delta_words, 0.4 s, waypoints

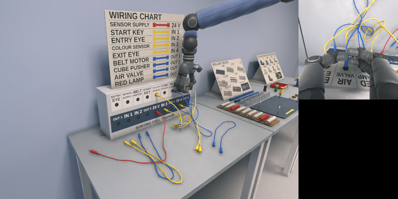R 201 319 958, -2 100 3, -77 0 -64, 0, tips 0 -13 158, 15 5 160, -15 11 160. Base. Camera 493, 0 36 93, 100 1 0

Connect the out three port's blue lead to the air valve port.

R left 4 up 1 away 7 tipaway 0t500503499i500498499m500497499 B500500500
